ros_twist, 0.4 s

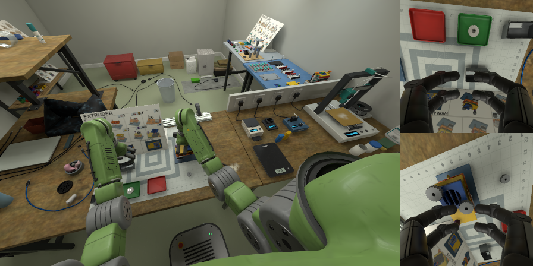R 548 -52 110, 5 14 -99, -93 36 0, 29, tips 18 -23 131, 18 22 130, -18 21 130, -18 -21 131. L 538 249 137, 0 0 -100, 2 100 0, 22, tips 18 19 131, 18 -19 130, -18 -19 130, -18 18 130. Base. Camera 107 -22 779, 60 -19 -78, -29 -96 0

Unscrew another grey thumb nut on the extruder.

right_twist: {linear: {x: 0.023, y: -0.031, z: 0.000}, angular: {x: -0.01, y: 0.00, z: -2.24}}
right_gripper: {position: 0.028}
right_thumb: {thumb_x: 0.000, thumb_y: 0.000, thumb_z: 0.000}
right_index: {index_x: 0.000, index_y: 0.000, index_z: 0.000}
right_middle: {middle_x: 0.000, middle_y: 0.000, middle_z: 0.000}
right_ring: {ring_x: 0.000, ring_y: 0.000, ring_z: 0.000}
left_twist: {linear: {x: 0.000, y: 0.000, z: 0.000}, angular: {x: 0.00, y: 0.00, z: 0.00}}
left_gripper: {position: 0.022}
left_thumb: {thumb_x: 0.000, thumb_y: 0.000, thumb_z: 0.000}
left_index: {index_x: 0.000, index_y: 0.000, index_z: 0.000}
left_middle: {middle_x: 0.000, middle_y: 0.000, middle_z: 0.000}
left_ring: {ring_x: 0.000, ring_y: 0.000, ring_z: 0.000}
cmd_vel: {linear: {x: 0.000, y: 0.000}, angular: {z: 0.000}}
